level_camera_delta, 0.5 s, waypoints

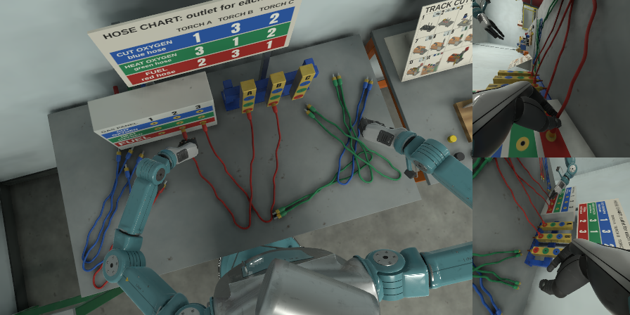R 411 1020 302, 14 77 63, -98 0 21, 10, tips 15 29 124, 15 65 125, 7 44 74. L -168 1195 284, -13 79 60, -98 0 -21, 0, tips 14 -38 126, 16 -56 127, 7 -44 68. Base. Camera 1274, 0 98 19, 100 0 0

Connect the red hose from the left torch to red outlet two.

R500500500500500500499t500500500i500500500m500500500 L496497502495505499500t503478492i504521492m500500500 B500500500
